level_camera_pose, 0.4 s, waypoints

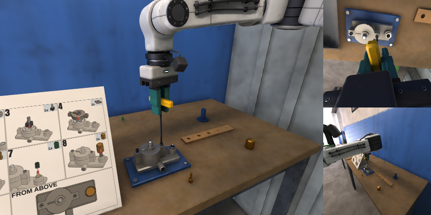R -7 171 420, 0 100 0, 74 0 67, 20. Base. Camera 364, -1 37 93, 100 2 0
R498543355500600500574500567020 B500500500

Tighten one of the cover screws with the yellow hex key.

R498543355501600500494500600000
